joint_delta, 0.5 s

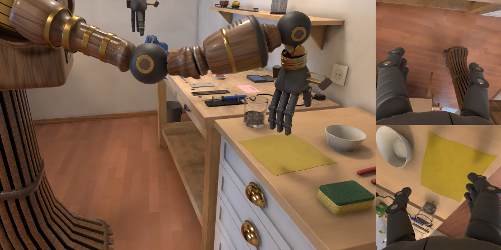R joints 62 24 46 -157 97 -41, 752 -454 1021, 26 13 -96, -86 -43 -29, 116, tips 0 -68 146, 23 66 147, 0 66 147, -23 66 147. L joints -10 141 121 -47 57 -68, 435 370 1152, 0 0 -100, 0 -100 0, 126, tips 0 76 145, 23 -74 147, 0 -74 147, -23 -74 147. Torso joints 770. Camera 280 -1101 1315, 24 88 -41, 97 -25 1

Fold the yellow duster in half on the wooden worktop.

R457490523502468544468t500514500i500478499m500478499r500478499
